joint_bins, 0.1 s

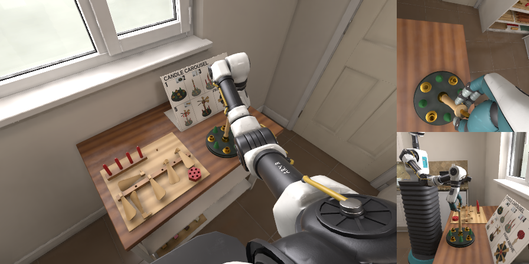R joints 45 22 59 6 -108 107, 538 -448 998, 24 40 -89, -46 -76 -46, 16, tips 13 31 124, 24 63 126, 5 62 125, -10 43 56, -22 42 51. Torso joints 461. Base. Head -28 49. Camera 60 -42 1560, 58 -31 -75, -47 -88 0

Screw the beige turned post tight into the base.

128 128 128 128 128 128 4 128 128 128 128 128 128 128 128 128 128 128 128 128 128 128 128 128 128 128 128 128
